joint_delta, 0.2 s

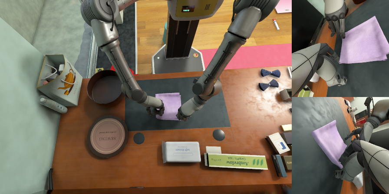R joints 105 56 -137 89 -150 -23 -150, 667 -258 25, 48 4 -88, -2 100 3, 19, tips 15 26 134, 16 76 135, 7 48 78, -11 43 71. L joints 119 4 -145 72 -128 -8 -91, 677 -98 16, 17 8 -98, -47 88 -1, 31, tips 13 -18 134, 16 -84 135, 6 -46 80, -11 -44 71. Torso joints 608. Camera 882 -266 856, -36 -5 -93, 3 100 -7

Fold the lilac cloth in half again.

R498503498496497494500498t500501500i500499500m500500502r500500500 L499497497498500498502501t500499500i500500501m500500500r500500500
